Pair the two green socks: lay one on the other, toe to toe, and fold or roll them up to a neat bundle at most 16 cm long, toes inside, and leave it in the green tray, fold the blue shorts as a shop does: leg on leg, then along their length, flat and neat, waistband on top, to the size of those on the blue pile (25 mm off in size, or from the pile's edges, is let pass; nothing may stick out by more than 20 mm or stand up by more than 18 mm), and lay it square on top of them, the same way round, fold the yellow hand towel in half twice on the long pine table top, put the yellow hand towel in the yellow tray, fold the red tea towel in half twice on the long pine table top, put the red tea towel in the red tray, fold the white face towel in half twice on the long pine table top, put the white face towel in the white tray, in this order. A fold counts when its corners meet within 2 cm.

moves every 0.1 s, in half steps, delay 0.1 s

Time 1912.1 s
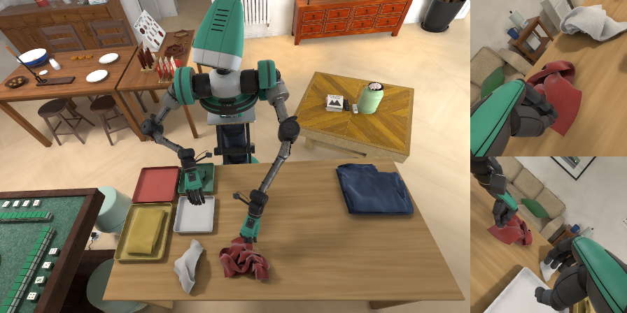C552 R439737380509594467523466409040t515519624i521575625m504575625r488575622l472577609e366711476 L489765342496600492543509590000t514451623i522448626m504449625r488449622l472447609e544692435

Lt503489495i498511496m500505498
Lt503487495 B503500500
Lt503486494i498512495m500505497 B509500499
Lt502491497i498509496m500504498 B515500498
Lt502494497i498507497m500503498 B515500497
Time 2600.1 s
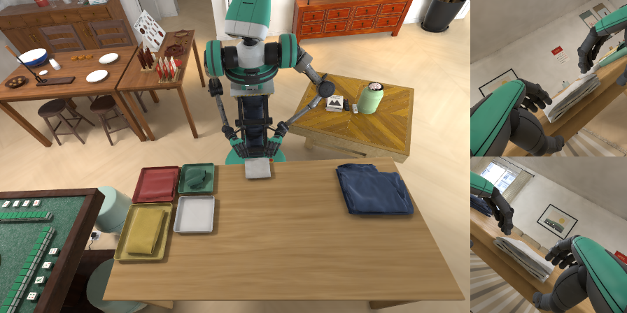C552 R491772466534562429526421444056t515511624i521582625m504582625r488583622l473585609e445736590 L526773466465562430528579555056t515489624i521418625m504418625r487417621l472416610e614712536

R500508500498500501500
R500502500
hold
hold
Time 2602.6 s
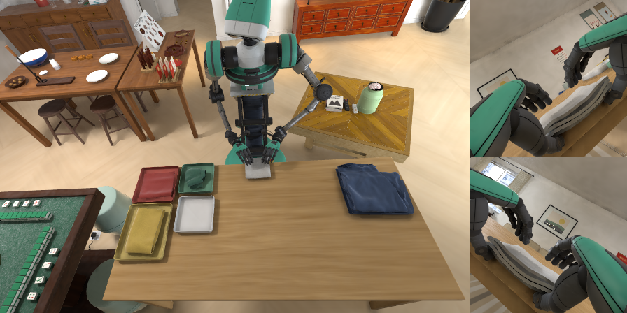C552 R497769452534561428526421445057t515511624i521582625m504582625r488583622l473585609e447740576 L520769452465562430528579555056t515489624i521418625m504418625r487417621l472416610e609714530

hold
Rt499500500i500497500m500497500r500497500l500498500 Lt500497500i500503500m500503500r501503500l500501500
Rt500499499i500495500m500495500r500495500l500496500 Lt500495500i500505500m500505500r501505500l500504500
Rt500498499i500495500r500495500l500496500 L500498500m500505500
Ri500495500m500495500r500495500l500496500 Lt500501500i500505500m500505500r500505500l500503500
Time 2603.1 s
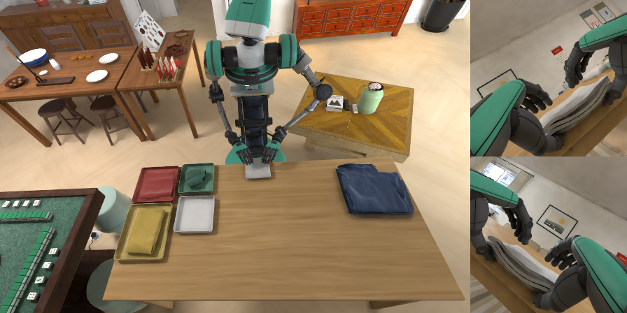C552 R497769452534561428526421445054t515510624i521579625m504579625r488579622l473582609e447740576 L520769452465562430528579555051t515487625i521421626m504421626r488421621l473418610e609714530

Rt500503500i500499500m500499500r500495500l500494500 Lt500497500i500502500m500501500r500506500l500506500
Rt500511500i500497500m500499500r500495500l500494500 Lt500492499i500503499m500501499l500506500
Rt500503500m500498500r500499500l500499500 Lt500491499i500503499m500501499r500504500l500506500
Rt500505500m500499500r500497500l500497500 Lt500491499r500503500
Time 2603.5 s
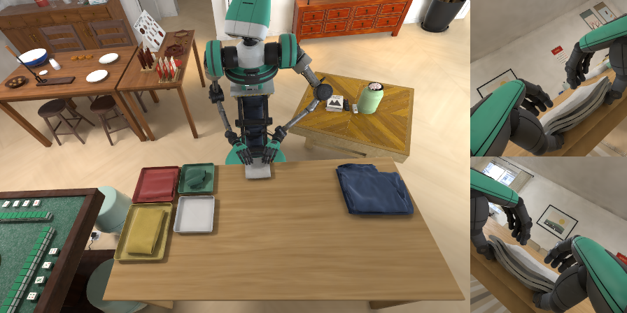C552 R497769452534561429526421445049t515512624i521576625m504576625r488573622l473576609e447740576 L520769452465562430528579555046t516485624i521425625m504424625r488427621l472425610e609713530

R499498498t500508500i500496500m500497500r500496500l500496500 Li500502500m500502500
Rl500495500 Lt499493499i500502500r500502500l500502500
Rt500509500i500496500m500497500r500497500l500496500 Lt499493499m500502500
Rt500509499i500497500m500497500r500497500l500497500 Lt499492499i500502500m500502500r500502500l500502500
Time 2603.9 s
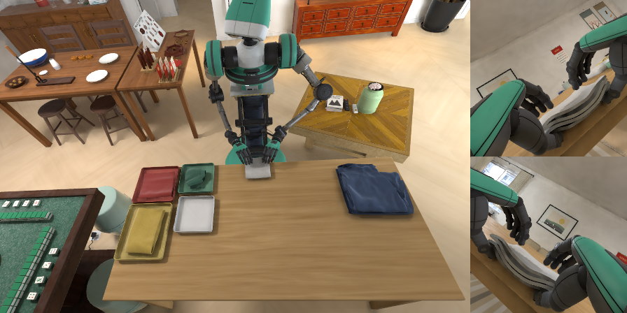C552 R497769452534561429526421445043t516514625i521571625m504573625r488570622l473572609e447740576 L520769452465562430528579555041t516483624i521428625m504426625r488429621l472427610e609713530

Rt499505499i500503500m500501500r500505500l500505500
R501496497t499506499r500506500 L500496496t499498501i500497501m500499501r500495500l500495500
R499494498
Rt498507500 L501494497498500501500t498498500
R497494499t498507500
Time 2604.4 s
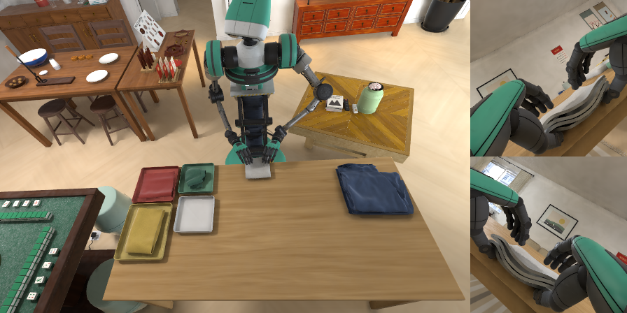C552 R497769453534562429526421444043t516516624i521574625m504574625r488574622l473576609e446740576 L520768452464562430528579555042t516483625i521427625m504426625r488427621l472425610e610713530

Rt498507500 L502496499t498496499
Rt497508499
L501498497t497495500
Rt497508499
